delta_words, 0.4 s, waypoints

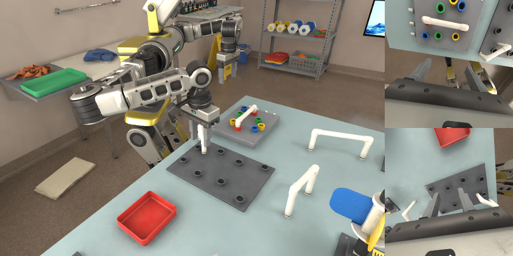R 4 459 626, -1 100 0, -69 0 72, 44. L 139 451 1076, 0 100 1, -67 0 -75, 82. Base. Camera 690, -2 55 83, 100 4 0

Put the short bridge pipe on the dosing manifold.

R right 0 tipaway 0 L left 45 down 22 near 68 cw 14 close 14 B500500500
